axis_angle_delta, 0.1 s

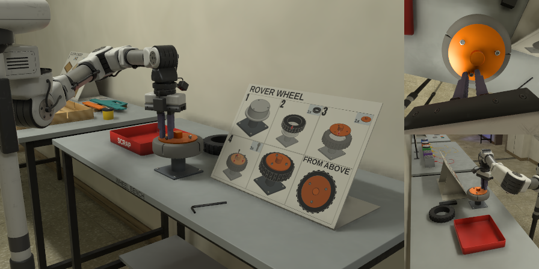R 541 -226 125, 1 0 -100, 41 -91 1, 16. Base. Camera -200 -1178 438, 66 71 -25, 73 -68 0

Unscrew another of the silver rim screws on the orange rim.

position: 0.0 0.0 0.0; rotation: 0.01 0.00 -1.00 29.5
base: 0.0 0.0 0.0
